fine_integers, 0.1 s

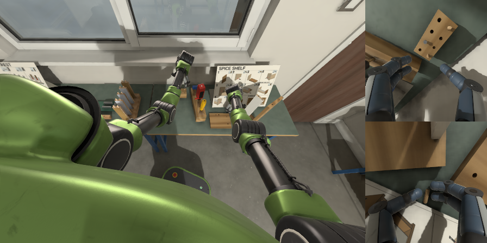R 725 -115 1, -13 -11 -99, -86 51 6, 14, tips 0 -15 128, 12 16 131, -12 16 131. L 732 292 124, 0 -11 -99, 61 79 -9, 57, tips 0 37 145, 12 -37 146, -12 -37 146. Base. Camera 94 27 802, 43 19 -88, 40 -92 0
72537,-11463,130,14733,-25843,433,1402,0,-1547,12845,1151,1556,13083,-1152,1573,13069,73250,29223,12449,9957,29388,-1699,5725,0,3742,14506,1151,-3679,14644,-1152,-3707,14636,0,0,0

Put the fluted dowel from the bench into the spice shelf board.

72410,-11487,-116,14717,-25779,399,1716,0,-1784,13039,1151,1550,13104,-1152,1561,13103,73293,29221,12416,9958,29393,-1701,5717,0,3759,14509,1151,-3650,14649,-1152,-3643,14640,2,8,3
